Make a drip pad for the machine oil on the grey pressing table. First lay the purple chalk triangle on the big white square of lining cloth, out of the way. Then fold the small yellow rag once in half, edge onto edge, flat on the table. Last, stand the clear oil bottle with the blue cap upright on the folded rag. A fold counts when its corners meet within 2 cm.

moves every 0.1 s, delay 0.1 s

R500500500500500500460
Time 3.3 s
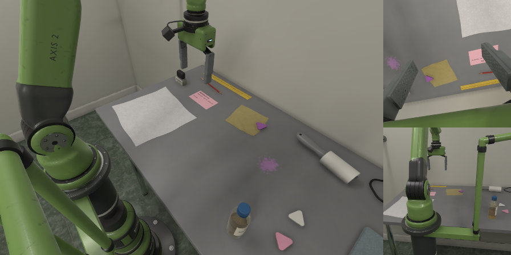C546 R503584389500600500437500578104

R503502500500500500460
R508506500501501499460
R517513501501501498460
R527520501502502497460
R537527502503503496500
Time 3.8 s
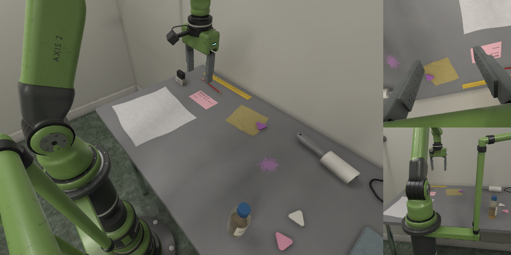C546 R510589390502600502438500579064

R543532503504503495500
R547535503503503494500
R547536503503504494500
R546536502504504494500
R546536502504503494500
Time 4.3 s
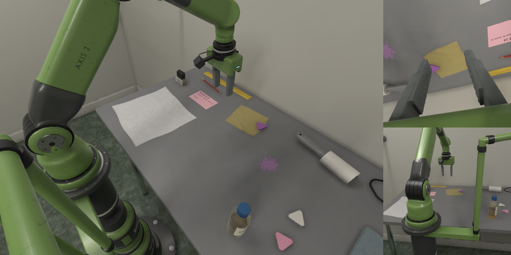C546 R532606391511599507443501582052

R546536502504503494500
R546537503504503495500
R545536502504503495500
R545537503503503494500
R543536502503503494500
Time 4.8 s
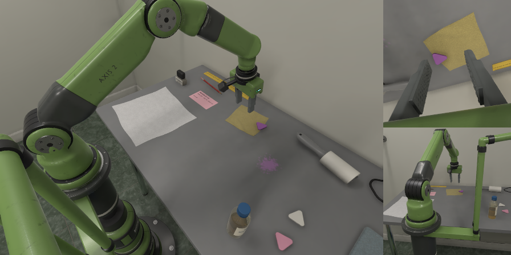C546 R554624392519597512448500585052

R539534502503503495500
R530526501503503496500
R521518502502502497500
R512509502
hold
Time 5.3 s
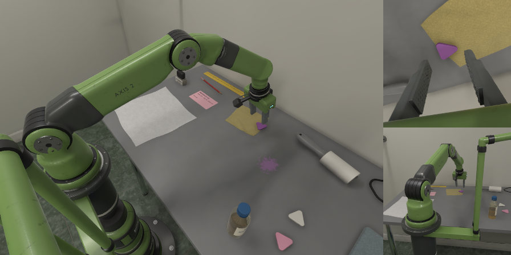C546 R567636392525596514451500587052

hold
hold
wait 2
R503503502
R507507504
R512515507
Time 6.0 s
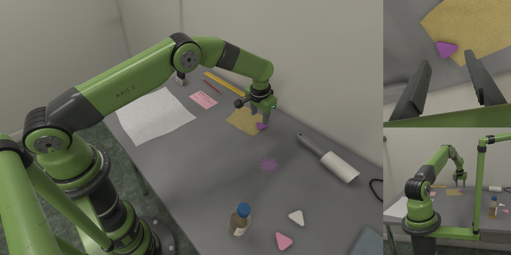C546 R568637393525596514451500587052

R514521509
R511523507
R506520504500501500500
R502516501
R500512501500500500493
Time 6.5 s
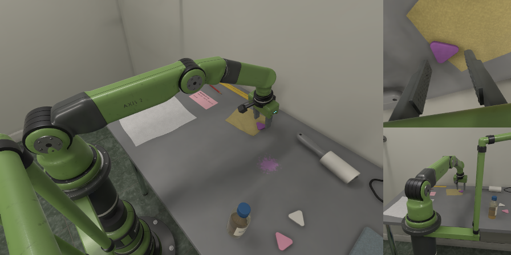C546 R573647396525596514452500588052

R500506500
R501503500
R501501500
hold
hold
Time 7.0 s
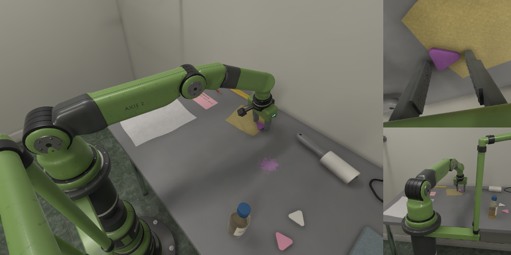C546 R573649396525596514451500587051

R500500500500500500460
R500500500500500500460
R500500500500500500460
hold
hold
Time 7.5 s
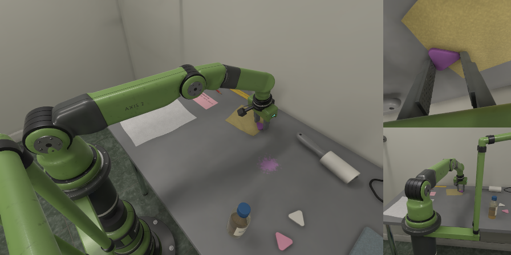C546 R573649396525596514451500587039

hold
R500493500
R498485500
R491474502500501500500
R481468504500502500500
R466473507500504500500
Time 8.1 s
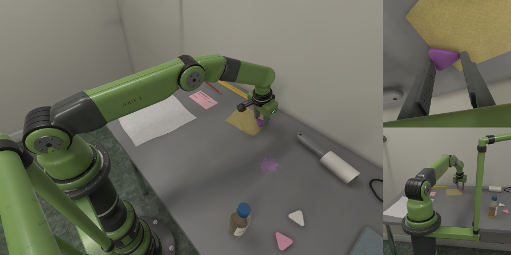C546 R570640397526596514452500588039

R452486508500505501500
R443495510500506501500
R441499509499506501500
R440501509499506501500
R440501510500506501500
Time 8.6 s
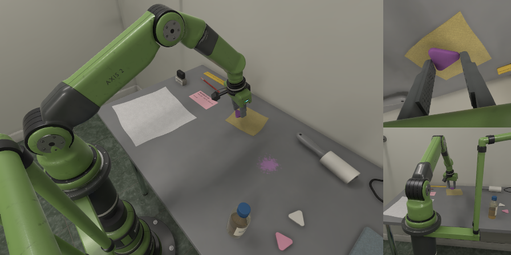C546 R544636401527596511461500592039

R441501510500507501500
R440500510500507501500
R440501510500507501500
R441500510500506500500
R441501510500506500500
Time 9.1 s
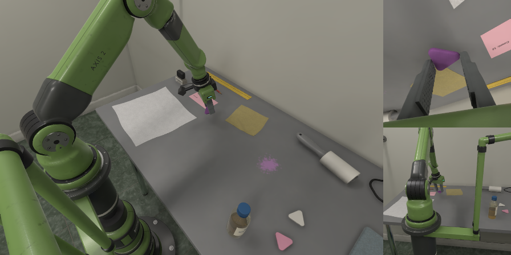C546 R511636407528596508472500596039

R441500510500507501500
R442501510500507501500
R442501510500507501500
R445509509500506501500
R452518508500505501500
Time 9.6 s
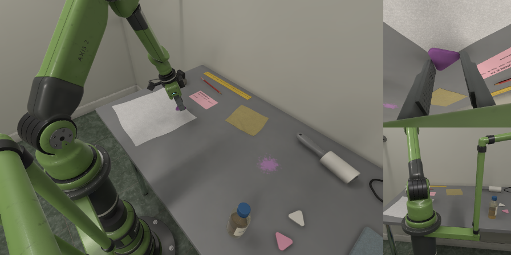C546 R486637412528596505482500598039

R468525505500504500500
R484527503
R495522501
R499515500500500501510
R500507500
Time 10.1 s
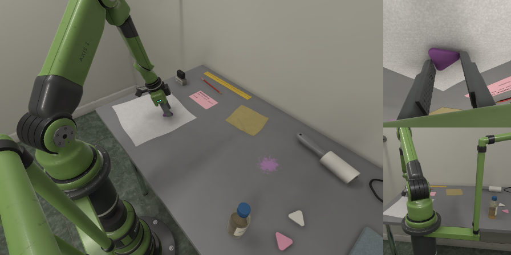C546 R477648413528596504485500599045

R501503500
hold
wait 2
R500494500
R501487500
R509477500500498500500
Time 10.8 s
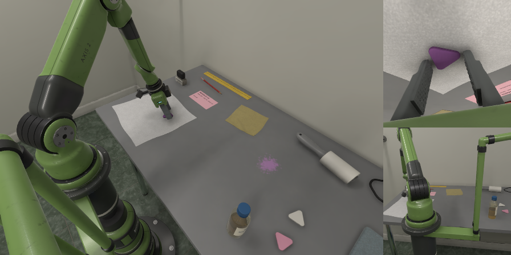C546 R477647413528596504485500599049

R520472500500495501477
R536478500499490502500
R548490500499487502500
R555499500498485503500
R556502500498484503500
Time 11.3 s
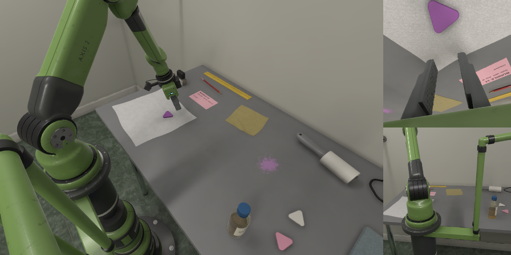C546 R495638413524597507469501595026

R556503500498484503500
R556503499499484502500
R556502499499484502500
R556502499498484502500
R556502500498484502500
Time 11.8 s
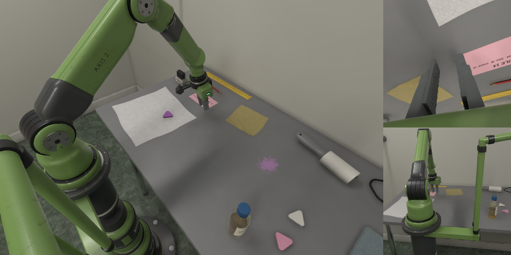C546 R520640413517598510447501585026

R554502500498484502500
R551502499499485502500
R546502500499487502500
R535501500499491501500
R521500501500494500500
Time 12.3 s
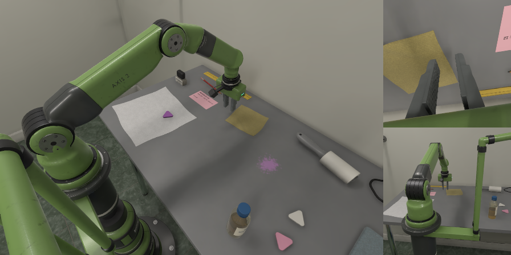C546 R545641412510599510428500570026

R511500500
hold
hold
hold
hold
R502502502
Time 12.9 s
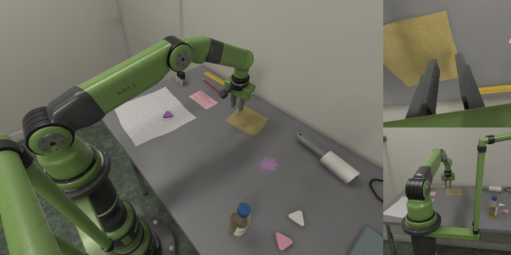C546 R549641412510599511426500567026

R503506504
R505514506
R505519506
R504520504
R502516502
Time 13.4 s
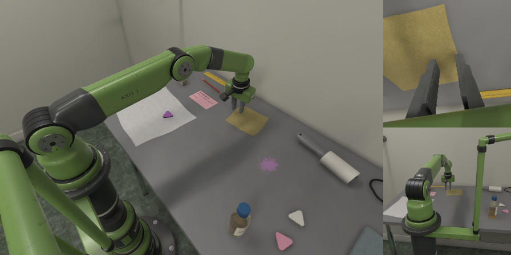C546 R551648414510599511426500567026

R501512501
R501509501
hold
R500503499500500500496
hold
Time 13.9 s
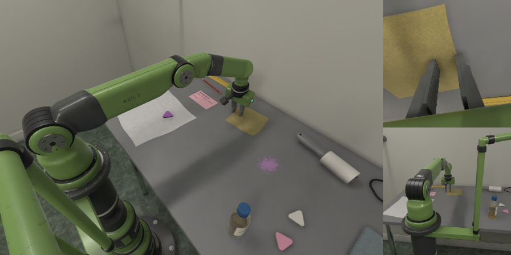C546 R551651415510599511426500567026

R501503498499500500490
R502503498
R502502498500500500497
R502502498
R502502498500500500494
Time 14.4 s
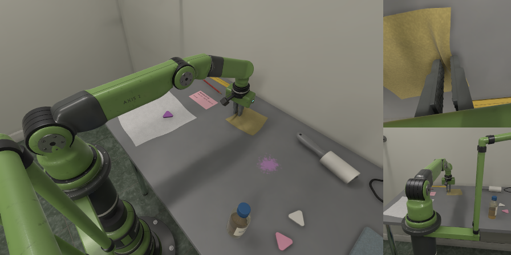C546 R552651414510599511426500567010

R503503497500500500494
R503502497
R503502497500500500495
R502503498
R502503498
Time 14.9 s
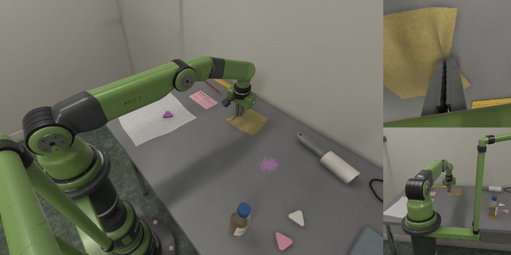C546 R553652413510599511426500567002

hold
hold
hold
R501496499
R502490498
R504481496
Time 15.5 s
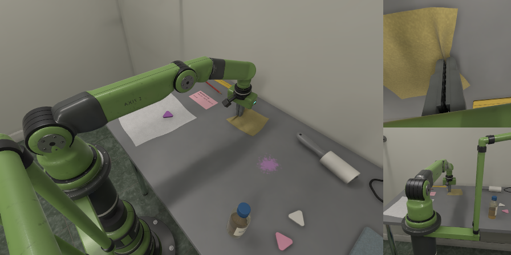C546 R554651413510599511426500567002

R506476493501500500500
R512474489502500499500
R517477484502500498500
R522487479503500497500
R525498476504500496500
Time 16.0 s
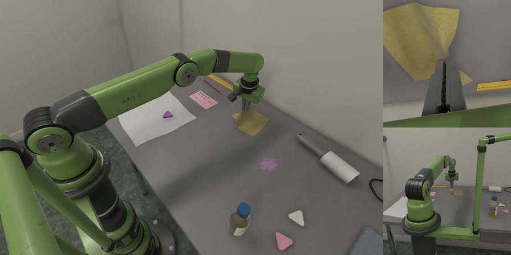C546 R560640406512598514426500567002

R523510478504500496500
R518518483503500496500
R511519490502500498500
R507515494502500498500
R503509498501500499500
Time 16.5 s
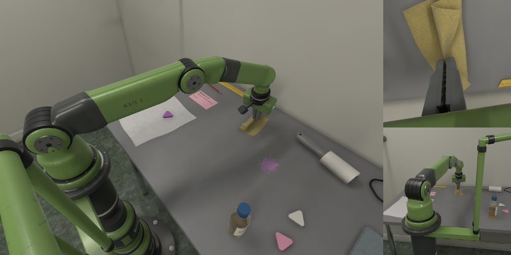C546 R568646399517597519426500567002

R501503499500500500512
R500500500500500500500
hold
hold
R501500500500500500528
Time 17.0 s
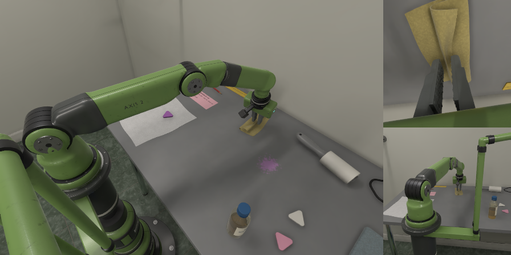C546 R568647398517597519426500567014

R504501496
R508501492501500499500
R512501488503500498500
R514499486503500497500
R513493487503500497500
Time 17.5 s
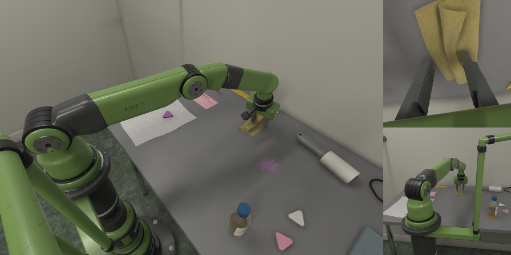C546 R573647394520596522426500567042

R510485490502500498500
R500475492
R489469493499500501500
R478466492498500501500
R473469492498500502500
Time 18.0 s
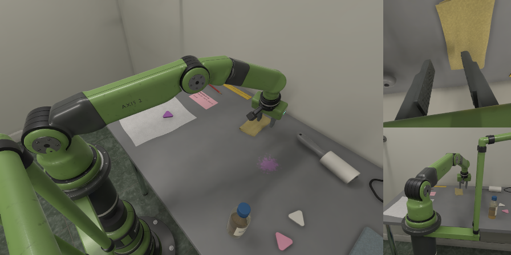C546 R572637390521595523426500567042

R476477494498500502500
R484485496498500502500
R492493498
hold
hold
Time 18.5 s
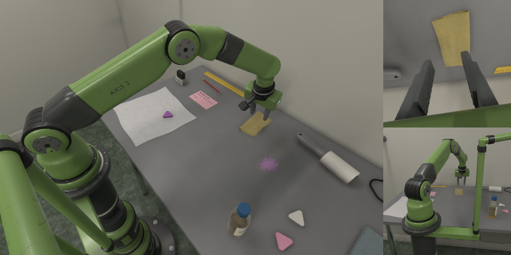C546 R564628388519596521426500567042

hold
R498499495500501500534
R495497488500502500500
R491492476500505500500
R487489466500506500500
R484485456500508500500
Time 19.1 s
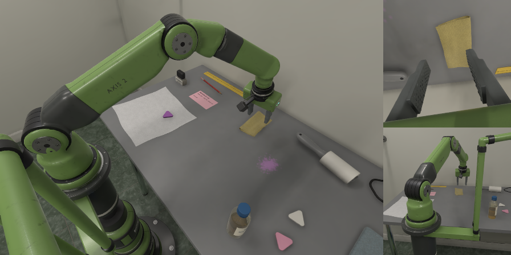C546 R560626380520596519430500571076

R481484451500509500500
R480484448500509500500
R479484448500509500500
R479484448500509501500
R480484449500509501500
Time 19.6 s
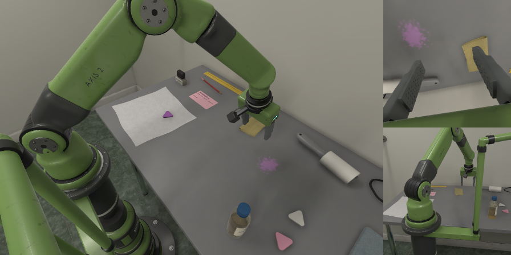C546 R550618355523596517441500581076

R480485449499509500500
R480485449499510500500
R479487448499510500500
R479489446500510501500
R479491447500509501500
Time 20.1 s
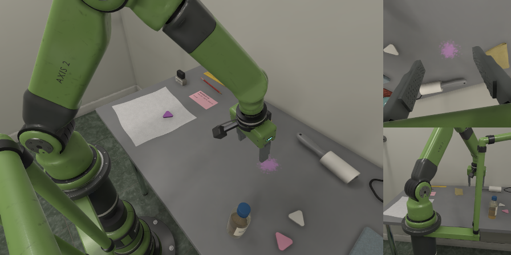C546 R540611329526596513456500590076

R479493446500509500500
R479496446499510500500
R479498446499510500500
R480500450500509500500
R483501457500507500500
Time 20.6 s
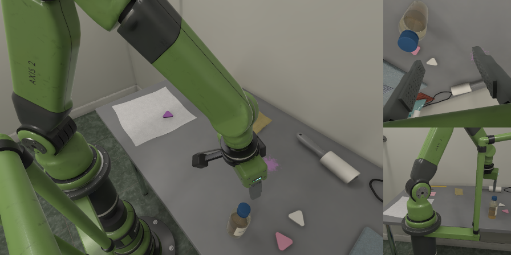C546 R529609303528596509471500596076

R488501469499506501500
R492501480499504501500
R496501490
hold
hold
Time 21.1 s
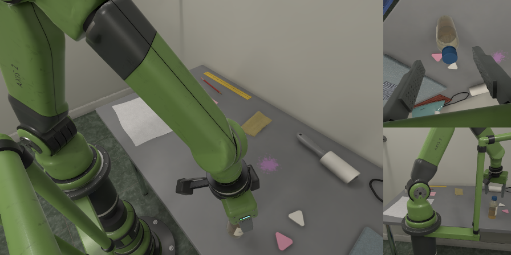C546 R525609293528596507476500597076

hold
R502504501
R504510501
R506520502
R509529503
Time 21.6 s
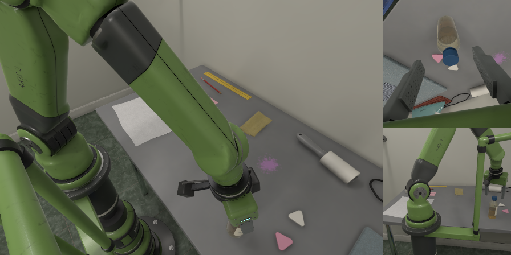C546 R527613294528596507476500597076

R511537504
R512540505
R510535504
R508526503
R506518501
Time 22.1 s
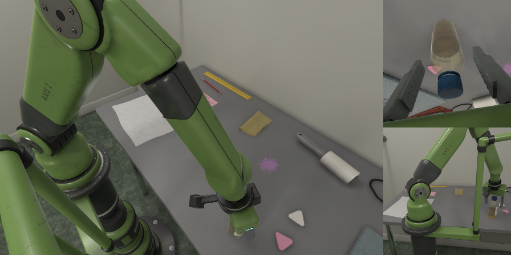C546 R532630296527596507476500597076

R504512501
R502507501
hold
hold
R499500500500500500460
R500500500500500500460
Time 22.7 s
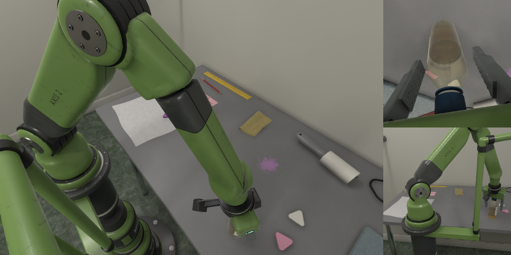C546 R533634296528596507476500597076

R500500500500500500460
R500499500500500500460
R500500500500500500460
R500500500500500500460
R500500500500500500490
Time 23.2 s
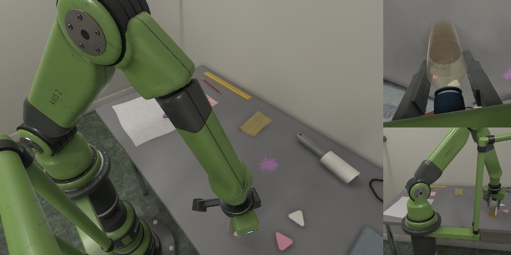C546 R533633296528596507476500597046

R500500500500500500490
R500500500500500500490
hold
hold
hold
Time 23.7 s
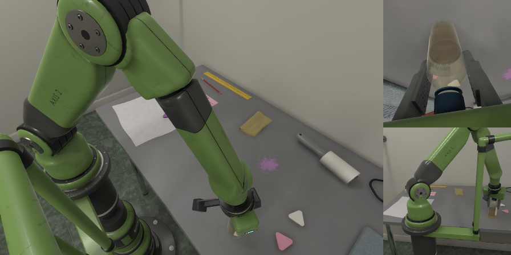C546 R533633296528596507476500597046

hold
R500494500
R501486502
R504476510
R508472522500499500500
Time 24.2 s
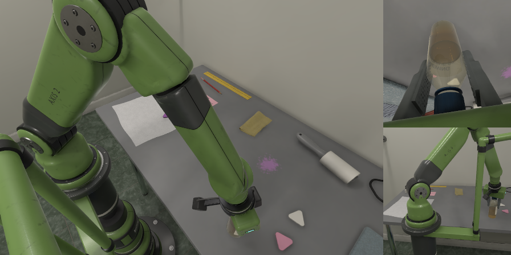C546 R533629297527596507476500597046

R514478537500497500500
R518489548500496500500
R520497554500496500500
R520499555501496499500
R520500556501496499500
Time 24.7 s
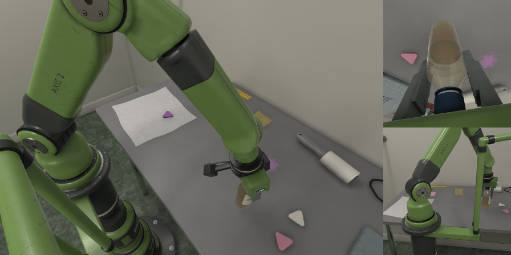C546 R541623317527596507472501596046

R520500556501496500500
R521499555500496500500
R520500555500496500500
R520500556501497500500
R520500556501497500500
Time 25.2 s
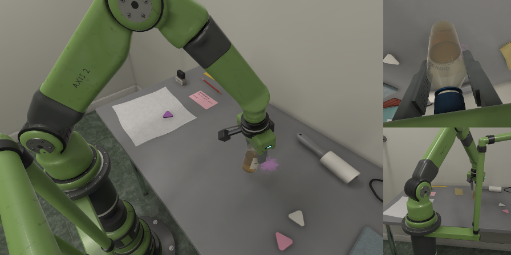C546 R551623345526596509465501594046

R521499555501496499500
R521499556500496499500
R520499554500496500500
R520500555500496500500
R520500555501496500500
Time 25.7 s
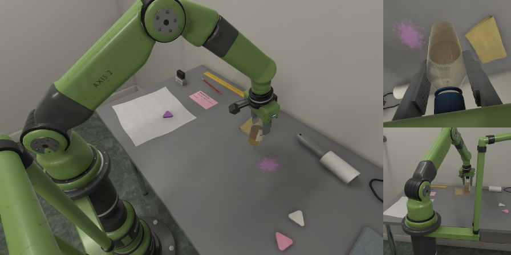C546 R561623372526596511460500591046

R520500554501496499500
R519501551501496499500
R517504543
R511508529500498499500
R506511514
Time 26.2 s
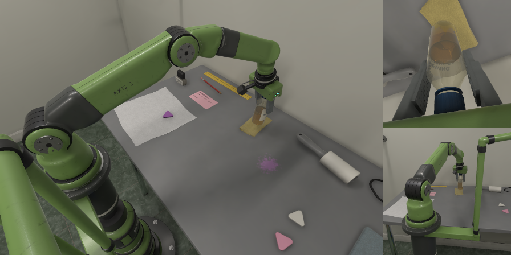C546 R570624396525596513455500589046

R503507505
R501503502501500500500
hold
hold
hold
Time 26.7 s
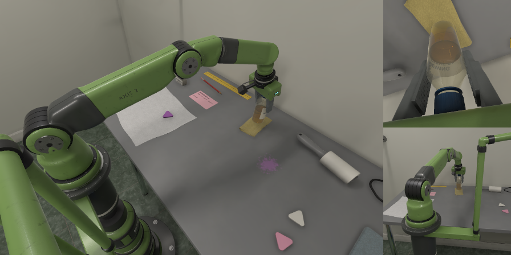C546 R571627399525596513454500589046

R498503498
R497507496
R497510497
R498511498
R499511500
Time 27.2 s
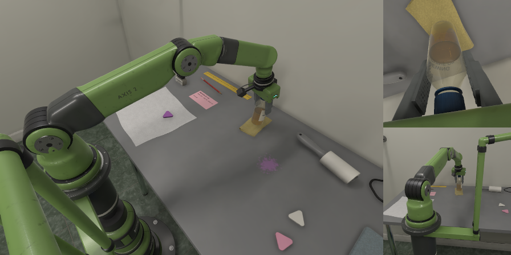C546 R570630398526596513454500589046

R500509500
R500505500
hold
hold
R500500500500500500530
